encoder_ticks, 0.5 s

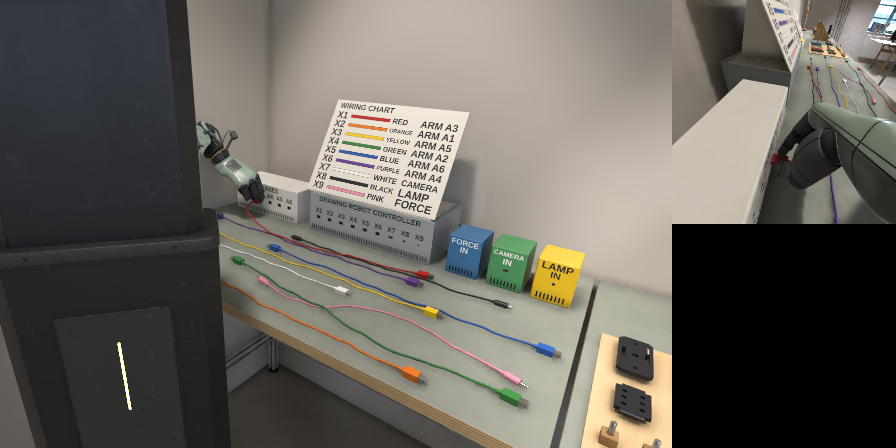R joints 11 43 48 -41 -101 145, 680 -284 64, 28 -37 -89, -86 -50 -6, 1, tips 18 42 147, 22 71 150, 8 54 76, -14 51 67. Torso joints 702. Base. Camera -678 -115 493, 89 -30 -36, -30 -95 4
2173,2539,2591,1583,899,3693,1,18,42,147,22,71,150,8,54,76,-14,51,67,702,0,0,2048

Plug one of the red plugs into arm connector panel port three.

2178,2594,2481,1594,931,3743,0,23,69,136,27,40,136,8,54,75,-14,51,67,702,0,0,2048
